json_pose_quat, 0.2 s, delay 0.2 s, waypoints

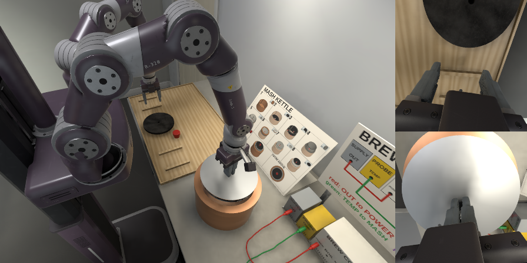R 423 -240 216, 0 0 -100, 98 18 0, 7. L 318 418 106, -1 0 -100, -100 9 1, 70. Base. Camera 151 -585 819, 29 65 -70, 91 -40 0
{"right": {"position": [0.423, -0.240, 0.216], "rotation": [0.001, 0.641, 0.768, 0.000], "gripper": 0.007}, "left": {"position": [0.318, 0.418, 0.106], "rotation": [0.002, 0.675, -0.738, -0.002], "gripper": 0.070}, "base": [0.000, 0.000, 0.000]}

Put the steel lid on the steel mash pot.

{"right": {"position": [0.421, -0.241, 0.203], "rotation": [0.002, 0.643, 0.766, 0.000], "gripper": 0.000}, "left": {"rotation": [0.000, 0.679, -0.734, -0.001]}, "base": [0.000, -0.001, 0.000]}
